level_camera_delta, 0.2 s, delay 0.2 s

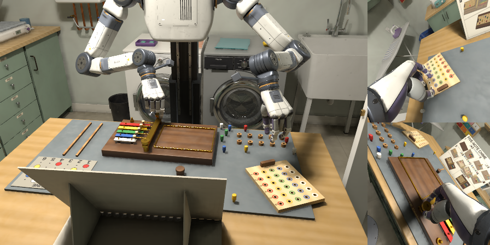R -110 555 1091, 0 100 -1, 37 0 -93, 12, tips 11 28 125, 16 67 125, 6 45 69, -10 42 61, -22 41 56. L 259 502 832, 0 100 1, -30 -1 95, 12, tips 11 -26 124, 21 -72 125, 6 -34 78, -12 -67 121, -18 -33 68. Base. Camera 1490, -1 48 88, 100 2 0

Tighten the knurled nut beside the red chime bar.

R500500500500500500506t501496500i501504500m500500500r500500499l501500499 L500500500500500500499t500500500i500500500m500500500r500500499l500500500 B500500500
